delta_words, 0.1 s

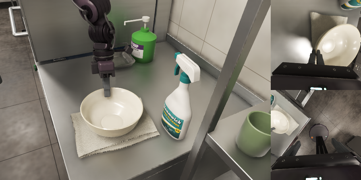R -215 187 191, 0 100 0, -30 0 -95, 110. L -72 475 566, 8 95 -30, 26 -31 -91, 5. Camera 547, 4 63 78, 100 -6 0

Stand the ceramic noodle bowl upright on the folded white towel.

R right 0 L right 0 tipaway 0 open 32
